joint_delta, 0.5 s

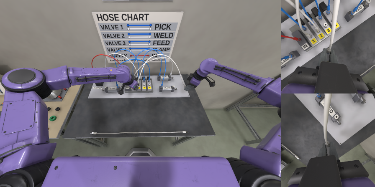R joints 111 59 56 90 -51 -81 -11, 553 -337 154, 7 13 -99, 86 -51 0, 13. L joints 104 30 66 99 -76 -57 41, 557 36 154, 30 -28 -91, -70 -72 -1, 13. Torso joints 829. Base. Head 0 54. Camera 123 0 685, 58 0 -81, 0 -100 0

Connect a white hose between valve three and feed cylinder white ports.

R401498553442503755405487 L423421496417126635821487 T499 E499500
